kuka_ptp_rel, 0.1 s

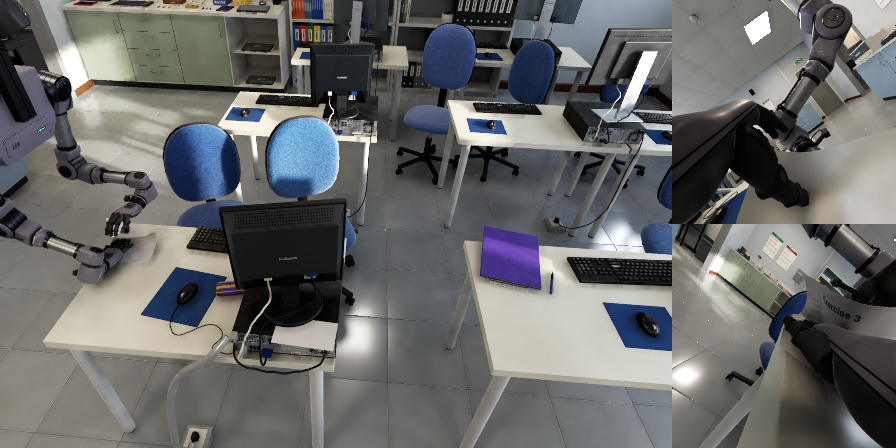R joints -9 -7 79 54 -86 -111, 240 -26 687, -6 42 -91, -13 90 42, 29, tips 55 104 74, 30 143 97, 5 153 102, -20 144 97, -44 121 85. L joints -12 -5 102 76 -95 -91, 276 1 841, -5 -68 -73, 6 73 -68, 83, tips 15 2 125, 25 -96 126, 5 -96 125, -15 -96 122, -38 -94 107. Torso joints 525. Base. Camera 1368 -1111 1979, -13 76 -64, 98 18 2

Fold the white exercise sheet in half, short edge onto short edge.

R: GRIP(25.6)
L: PTP_REL {A1 0.04, A2 -0.43, A3 -0.61, A4 -0.47, A5 0.09, A6 -0.56}
L: GRIP(83.0)
